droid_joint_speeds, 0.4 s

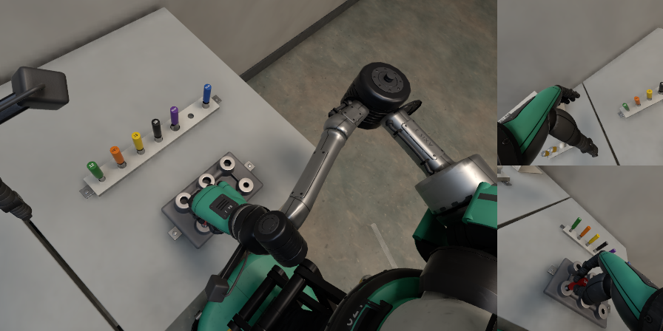R joints 92 25 -89 126 -133 98 -83, 401 27 98, 3 0 -100, 100 0 3, 6, tips 13 36 123, 21 52 124, 11 61 126, -10 43 55, -22 42 50. L joints 88 35 -39 90 51 -106 33, 586 202 316, 0 0 -100, -100 0 0, 96, tips 15 12 123, 21 -106 124, 4 -106 125, -13 -107 122, -28 -104 102. Torso joints 239. Camera 344 137 664, 12 -41 -90, -73 -65 20

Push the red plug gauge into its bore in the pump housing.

[0.00, 0.00, 0.00, 0.00, 0.00, 0.00, 0.00, 0.90, -0.012, -0.074, 0.029, 0.009, 0.038, 0.014, 0.001, 0.056, 0.026, 0.000, 0.000, 0.000, 0.000, 0.000, 0.000, 0.00, 0.00, 0.00, 0.00, 0.00, 0.00, 0.00, 0.00, 0.000, 0.000, 0.000, 0.000, 0.000, 0.000, 0.000, 0.000, 0.000, 0.000, 0.000, 0.000, 0.000, 0.000, 0.000, 0.000]
